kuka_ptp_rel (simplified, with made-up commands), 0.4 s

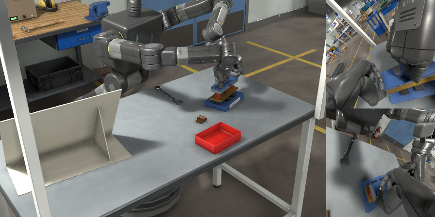R joints 105 13 -91 46 130 -97 -94, 567 -60 99, 0 -1 -100, -66 75 -1, 4, tips 17 33 105, 18 61 107, 6 44 73, -10 40 65, -21 39 58. L joints 124 22 -112 101 72 -73 93, 564 65 99, -1 0 -100, -98 -19 1, 5, tips 18 -32 106, 18 -60 107, 6 -44 72, -10 -40 64, -21 -39 58. Torso joints 180. Base. Camera 1407 -1533 909, -54 69 -47, 80 60 -4

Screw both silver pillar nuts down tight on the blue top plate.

R: PTP_REL {A1 4.92, A2 14.65, A3 -6.42, A4 26.68, A5 -6.21, A6 30.95, A7 42.07}
R: GRIP(0.0)
R: SET_thumb({thumb_x 1.3, thumb_y 5.8, thumb_z -2.4})
R: SET_index({index_x 1.5, index_y -4.7, index_z -2.6})
R: SET_middle({middle_x 0.1, middle_y 0.0, middle_z -2.9})
R: SET_ring({ring_x 0.1, ring_y -0.2, ring_z -2.7})
R: SET_little({little_x 0.3, little_y 0.1, little_z -2.7})
L: PTP_REL {A1 -2.25, A2 8.92, A3 1.43, A4 -2.15, A5 13.67, A6 21.83, A7 -50.60}
L: GRIP(0.0)
L: SET_thumb({thumb_x 0.5, thumb_y -2.6, thumb_z -0.2})
L: SET_index({index_x 0.9, index_y 2.7, index_z -0.4})
L: SET_middle({middle_x 0.6, middle_y -0.1, middle_z -3.8})
L: SET_ring({ring_x 0.1, ring_y 0.3, ring_z -4.5})
L: SET_little({little_x 0.7, little_y 0.0, little_z -3.3})
SET_torso({t1 -1.2})
